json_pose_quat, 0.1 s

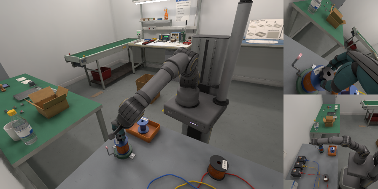R 552 -31 96, 0 0 -100, -14 -99 0, 28, tips 11 19 104, 19 60 105, 5 59 105. Base. Camera 759 351 539, -58 -64 -51, -70 71 -8
{"arm": {"position": [0.552, -0.031, 0.096], "rotation": [0.002, -0.998, 0.070, -0.001], "gripper": 0.028, "thumb": [0.011, 0.019, 0.104], "index": [0.019, 0.060, 0.105], "middle": [0.005, 0.059, 0.105]}, "base": [0.000, 0.000, 0.000]}

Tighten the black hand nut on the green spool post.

{"arm": {"position": [0.553, -0.031, 0.096], "rotation": [0.001, -0.982, 0.191, -0.001], "gripper": 0.013, "thumb": [0.017, 0.038, 0.099], "index": [0.019, 0.051, 0.103], "middle": [0.005, 0.052, 0.103]}}
